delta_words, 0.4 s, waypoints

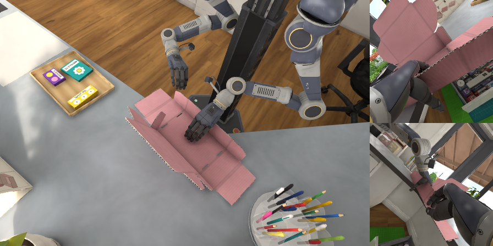R 74 765 645, 10 73 -67, 29 -67 -68, 4, tips 15 37 124, 21 56 126, 4 57 125, -13 57 121, -28 59 109. L 141 804 452, -19 96 -19, 69 27 68, 96, tips 15 13 123, 21 -106 124, 4 -107 125, -12 -106 121, -28 -103 103. Base. Camera 1554, 10 86 51, 99 -11 0

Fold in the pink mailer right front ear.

R right 31 down 6 near 26 cw 1t500500500i500500500m500500500r500500500l500501500 L right 2 down 10 away 1 tipaway 2 tipright 2 close 7t500499500i500500500m501511503r500500500l500499500 B500500500
